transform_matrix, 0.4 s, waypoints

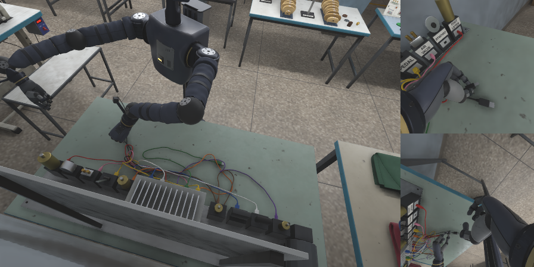R 656 -242 154, -24 91 -34, 9 -33 -94, 10, tips 18 29 107, 18 65 108, 6 43 74, -10 41 66, -22 40 59. L 510 44 32, -11 -32 -94, -99 2 11, 1, tips 15 -35 124, 16 -57 125, 6 -45 63, -10 -42 56, -22 -41 51. Base. Camera 684 677 862, -46 -34 -82, -65 76 5
right matrix: 0.968 0.088 -0.236 0.656 0.252 -0.328 0.910 -0.242 0.003 -0.941 -0.339 0.154; gripper: 0.010; thumb: 0.018 0.029 0.107; index: 0.018 0.065 0.108; middle: 0.006 0.043 0.074; ring: -0.010 0.041 0.066; little: -0.022 0.040 0.059
left matrix: 0.018 -0.993 -0.115 0.510 -0.948 0.019 -0.318 0.044 0.318 0.115 -0.941 0.032; gripper: 0.001; thumb: 0.015 -0.035 0.124; index: 0.016 -0.057 0.125; middle: 0.006 -0.045 0.063; ring: -0.010 -0.042 0.056; little: -0.022 -0.041 0.051
base: 0.000 0.000 0.000

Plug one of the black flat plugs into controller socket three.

right matrix: 0.968 0.089 -0.233 0.657 0.249 -0.331 0.910 -0.242 0.004 -0.940 -0.342 0.154; thumb: 0.017 0.028 0.106; index: 0.018 0.066 0.108; middle: 0.006 0.044 0.074
left matrix: -0.065 -0.995 -0.081 0.506 -0.941 0.088 -0.326 0.046 0.331 0.055 -0.942 0.040; gripper: 0.000; thumb: 0.019 -0.060 0.114; index: 0.020 -0.033 0.114; middle: 0.006 -0.044 0.063; ring: -0.010 -0.043 0.056; little: -0.021 -0.040 0.052
